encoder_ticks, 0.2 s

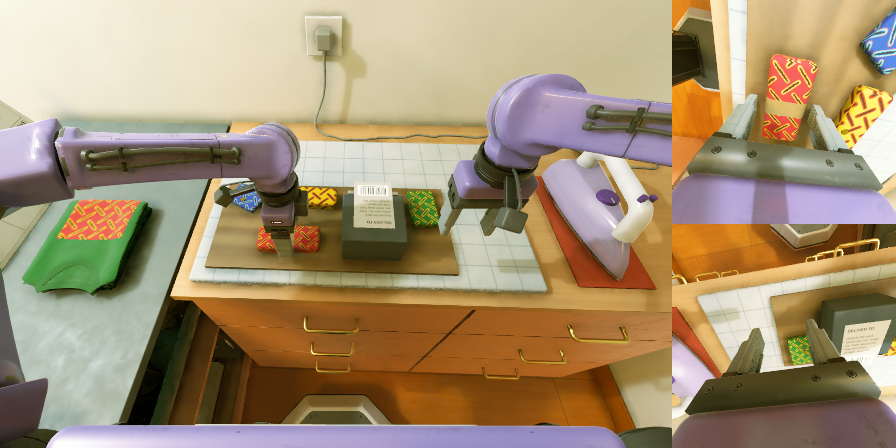R joints 145 53 45 123 -35 -93 82, 409 -212 160, 0 0 -100, 0 100 0, 60. L joints 109 35 67 109 -52 -89 5, 455 95 64, 0 0 -100, 100 -2 0, 72. Torso joints 707. Base. Head 0 55. Camera 122 0 572, 57 0 -82, 0 -100 0
3699,2651,2564,3448,1651,993,2980,60,3293,2441,2814,3285,1455,1038,2099,72,707,0,0,2048,2049,2673

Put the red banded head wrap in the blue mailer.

3700,2652,2564,3449,1651,993,2981,60,3273,2437,2801,3286,1421,1065,2096,72,707,0,0,2048,2049,2673
